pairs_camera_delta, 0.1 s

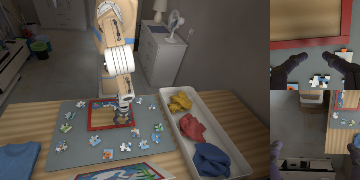R -407 -473 731, -10 73 68, 19 68 -71, 126, tips 0 -74 146, 0 74 147. L -77 206 848, -10 73 68, 98 -3 17, 28, tips 0 22 146, 0 -22 147. Base. Camera 805, 10 -73 -68

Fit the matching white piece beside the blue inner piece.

R: rotation rx=-0.1 ry=+0.0 rz=+0.0 | L: position x=+9 y=+23 z=-24 rotation rx=+0.4 ry=-6.7 rz=-6.0 grip=+1 thumb thumb_x=+0 thumb_y=+0 thumb_z=+0 index index_x=+0 index_y=+0 index_z=+0 | base forward=+0 left=+0 turn_left=+0.0
